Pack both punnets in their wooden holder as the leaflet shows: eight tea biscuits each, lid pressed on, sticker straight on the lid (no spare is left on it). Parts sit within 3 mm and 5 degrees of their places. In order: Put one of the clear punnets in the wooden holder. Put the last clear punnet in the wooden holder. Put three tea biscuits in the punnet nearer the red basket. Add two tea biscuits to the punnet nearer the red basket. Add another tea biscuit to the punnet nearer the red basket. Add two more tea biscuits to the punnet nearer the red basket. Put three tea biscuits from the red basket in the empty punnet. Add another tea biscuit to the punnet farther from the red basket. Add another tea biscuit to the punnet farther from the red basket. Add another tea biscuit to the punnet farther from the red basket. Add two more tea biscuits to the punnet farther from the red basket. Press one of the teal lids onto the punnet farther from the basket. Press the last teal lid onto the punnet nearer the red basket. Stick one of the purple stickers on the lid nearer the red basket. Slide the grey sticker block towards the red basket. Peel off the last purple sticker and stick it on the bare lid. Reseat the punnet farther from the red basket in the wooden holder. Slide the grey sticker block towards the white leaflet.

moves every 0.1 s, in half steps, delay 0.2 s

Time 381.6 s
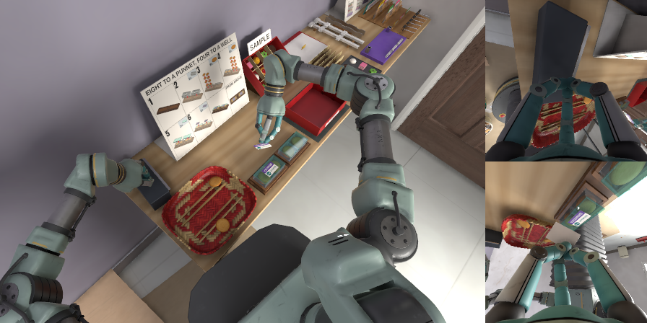C558 R530684389493583445583475451002t500501644i488506640m491489645e588623377 L430695355522589539499460592000t500508646i504499646m494499646e406645262

R576518537498452518500t500511493i496485493m525501487
R573520536496452518500t500512492i495484491m526500485
R569520535496452520500t500510494i498485494m524502488
R563522533496452520500t500508495i500486496m521503490
R557524531496454520500t500506496i502488498m518505492
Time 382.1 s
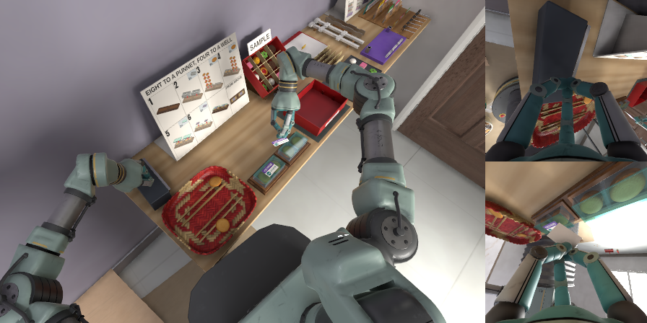C558 R545687397500582442597486481004t500502643i487506639m493489644e588623377 L430695355522589539499460592000t500508646i504499646m494499646e406645262

R552526527494454519500t500496502i514494506m507511501
R549526524494456519500t500494504i516496508m504513503
R542526520495460517500t500494503
R534524517495462515500
R527522513496468513500
